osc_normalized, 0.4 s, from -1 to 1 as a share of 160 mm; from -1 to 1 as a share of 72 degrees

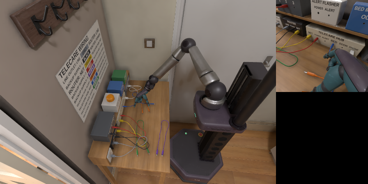R 534 -79 848, -10 51 -86, 98 18 0, 72, tips 15 -12 123, 15 106 124, 7 44 74, -10 41 66, -21 39 59. Base. Camera 394 685 1845, 14 -67 -73, -99 -13 -6

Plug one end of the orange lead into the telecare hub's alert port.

[-0.041, 0.139, -0.215, -0.004, -0.005, 0.014, 0.12, 0.001, 0.132, -0.040, 0.001, -0.125, -0.031, 0.000, 0.000, 0.000, 0.000, 0.000, 0.000, 0.000, 0.000, 0.000, 0.000, 0.000, 0.000]
